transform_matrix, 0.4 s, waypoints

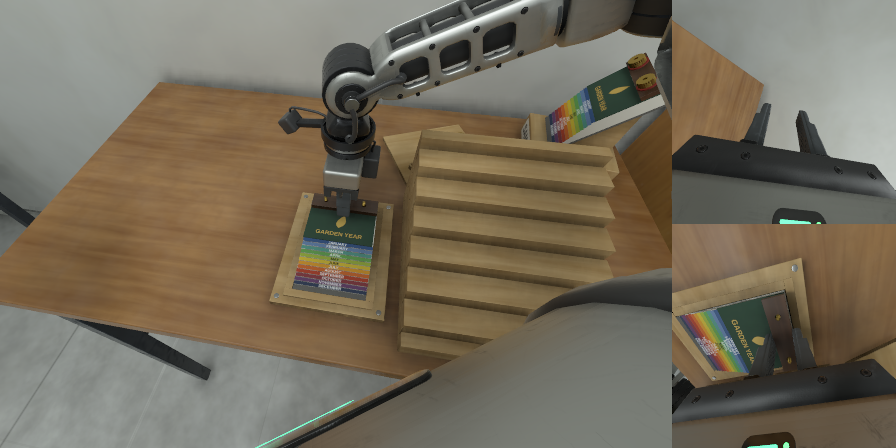R 400 -168 52, 0 0 -100, 84 -54 0, 25. L 568 278 194, 96 -15 -23, 23 -4 97, 36. Base. Head -23 55. Camera 107 -28 449, 53 -22 -82, -39 -92 0
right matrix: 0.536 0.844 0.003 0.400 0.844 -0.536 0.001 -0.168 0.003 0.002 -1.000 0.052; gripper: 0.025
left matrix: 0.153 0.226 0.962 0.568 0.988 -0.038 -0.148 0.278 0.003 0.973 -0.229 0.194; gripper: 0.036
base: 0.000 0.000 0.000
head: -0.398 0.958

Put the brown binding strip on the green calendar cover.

right matrix: 0.536 0.844 0.002 0.400 0.844 -0.536 0.001 -0.168 0.002 0.001 -1.000 0.049; gripper: 0.039
left matrix: 0.153 0.225 0.962 0.568 0.988 -0.038 -0.148 0.278 0.003 0.974 -0.228 0.194
